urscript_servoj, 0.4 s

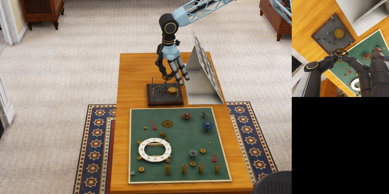R joints 38 59 51 81 -48 64 -132, 822 -126 189, -1 0 -100, -89 45 0, 9, tips 0 -19 175, 30 103 173, 0 14 178, -30 107 171. Torso joints 605. Camera 600 1388 1205, 17 -78 -61, -98 -21 -1
servoj([0.6695, 1.0212, 0.8857, 1.4213, -0.8317, 1.1102, -2.3086])
rq_move(239)
set_thumb([0.000, -0.019, 0.175])
set_index([0.030, 0.103, 0.173])
set_middle([0.000, 0.014, 0.178])
set_ring([-0.030, 0.107, 0.171])
set_torso([0.605])

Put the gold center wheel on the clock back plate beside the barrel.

servoj([0.6993, 1.0557, 0.8711, 1.3415, -0.8295, 1.1324, -2.3996])
rq_move(255)
set_thumb([0.000, -0.017, 0.175])
set_index([0.030, 0.114, 0.166])
set_middle([0.000, 0.010, 0.177])
set_ring([-0.030, 0.115, 0.165])
